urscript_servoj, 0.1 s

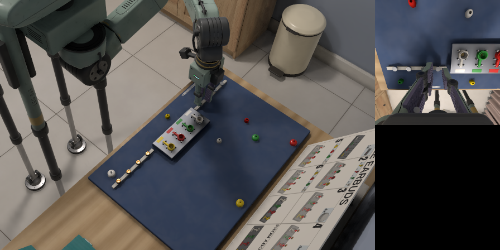R joints -88 108 61 120 -121 -103 -40, 551 128 53, 0 0 -100, -3 -100 0, 19. Torso joints 604. Base. Camera 932 -541 1006, -30 49 -82, 78 62 8
servoj([-1.5291, 1.8933, 1.0714, 2.1013, -2.1153, -1.8007, -0.6953])
rq_move(214)
set_torso([0.604])
set_base([0.000, 0.000, 0.0000])

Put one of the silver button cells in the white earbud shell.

servoj([-1.5237, 1.8901, 1.0842, 2.1137, -2.1071, -1.7935, -0.7053])
set_base([0.000, 0.000, 0.0001])
